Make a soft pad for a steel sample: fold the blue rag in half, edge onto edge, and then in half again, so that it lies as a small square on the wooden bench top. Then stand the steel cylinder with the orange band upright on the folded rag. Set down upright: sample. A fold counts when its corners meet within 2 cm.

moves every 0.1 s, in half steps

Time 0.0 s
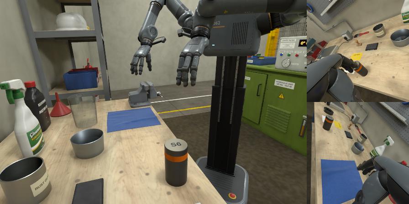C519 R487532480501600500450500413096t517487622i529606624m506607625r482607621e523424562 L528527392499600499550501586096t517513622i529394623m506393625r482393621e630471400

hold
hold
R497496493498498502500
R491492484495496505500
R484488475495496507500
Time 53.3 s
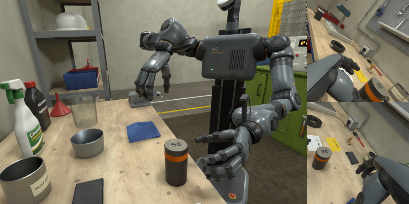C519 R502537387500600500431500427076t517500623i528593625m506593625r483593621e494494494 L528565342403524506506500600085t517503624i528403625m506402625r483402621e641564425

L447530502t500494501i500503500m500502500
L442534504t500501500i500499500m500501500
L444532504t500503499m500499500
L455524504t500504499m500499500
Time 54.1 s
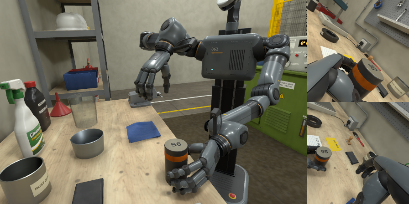C519 R502537387500600500431500428076t517500623i528593625m506593625r483593621e494494494 L509575343403524506507500600086t517504624i528402625m506402625r483402621e619556428

L471508503
L473508501
L475506502
L486504501
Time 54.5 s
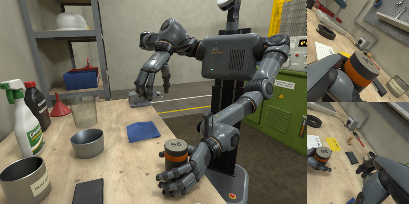C519 R502537387500600500431500428076t517500623i528593625m506593625r483593621e494494494 L503577343403524506507500600086t517505624i528402625m506402625r483402621e611550428

hold
hold
hold
Li500502500m500503500r500502500
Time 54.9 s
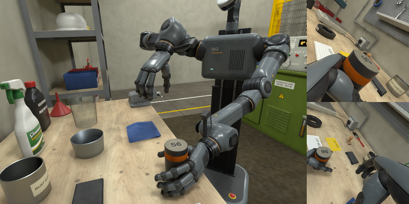C519 R502537387500600500431500427076t517500623i528593625m506593625r483593621e494494494 L502577343403524506506500600087t517505623i528402625m506402625r483402621e610549428

Li500504500m500505500r500504500
Li500504500m500505500
Li500504500m500505500r500504500
Li500504500m500505500r500504500
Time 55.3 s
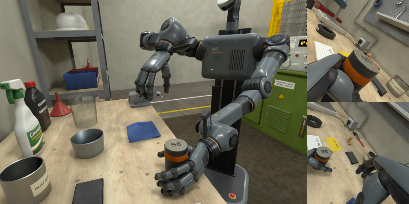C519 R502537387500600500431500428076t517500623i528593625m506593625r483593621e494494494 L502577343403524506506500600082t517505623i528407625m506407625r483406621e610549428

Li500504500m500505500r500504500
Li500504500m500505500r500504500
Li500504500m500505500r500504500
Li500504500m500505500r500504500
